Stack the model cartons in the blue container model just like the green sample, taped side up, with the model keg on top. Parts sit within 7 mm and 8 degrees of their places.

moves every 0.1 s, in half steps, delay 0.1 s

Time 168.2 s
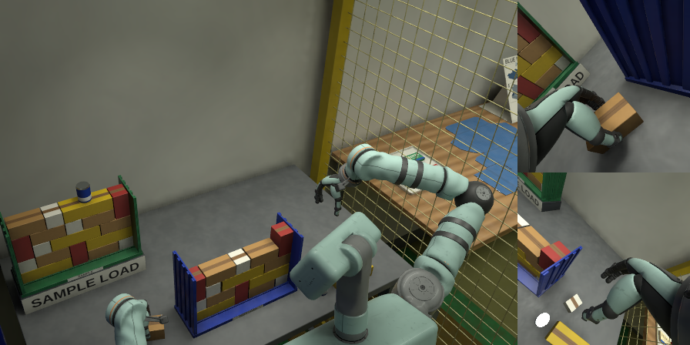C535 R560725541499599488445510583062t513502605i518577606m504577606e646695516 L442786483515599504522500402046t513491605i518433606m503433606e460789406

R500496498 Lt501483498i499508499m500504499
Lm500505499
L500496498t501482497i500511499m500507499
L500470498
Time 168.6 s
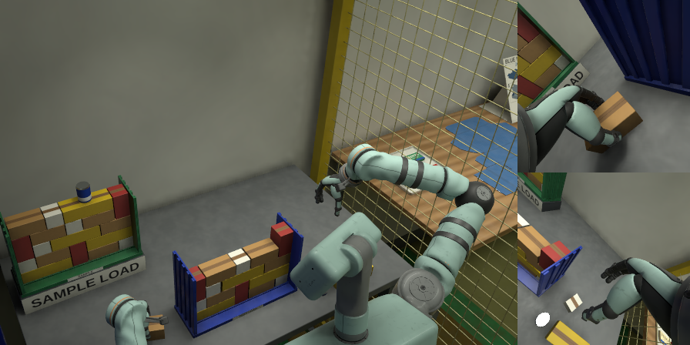C535 R560725541499599488445510583062t513502605i518577606m504577606e646695516 L442787483515599504522500402045t513490605i518432606m503432605e460790406

L500438500
L499410504e444444523
L499394508e436428530
L496390514e436416532
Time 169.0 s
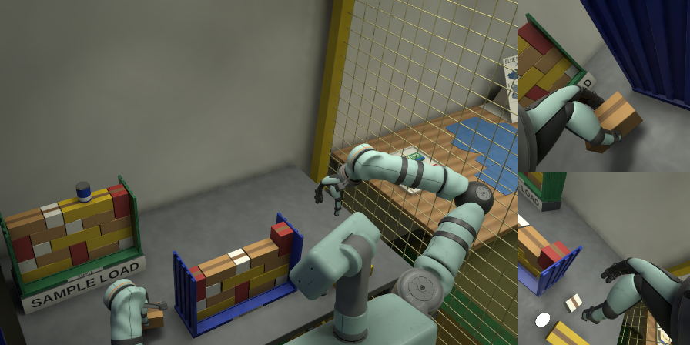C535 R560725541499599488445510583062t513502605i518577606m504577606e646695515 L442772484515599504522500402045t513489605i518432606m503432605e452782408

L495390517e442408533
L495390521500496500500e452406537
L494390523500492500500e463406539
L502392529500486500500e473404540
